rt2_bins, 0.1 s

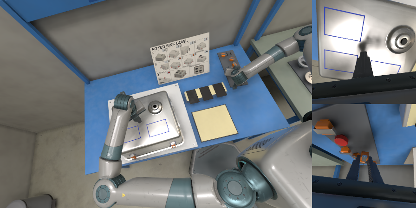R 598 -371 37, 55 -52 -66, 70 71 2, 23. L 540 411 211, 0 0 -100, 9 -100 0, 0. Base. Camera 221 351 1018, 40 -9 -91, -49 -86 -13

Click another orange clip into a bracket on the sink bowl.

0 126 146 135 146 130 122 229 128 128 124 128 128 128 255 128 128 128
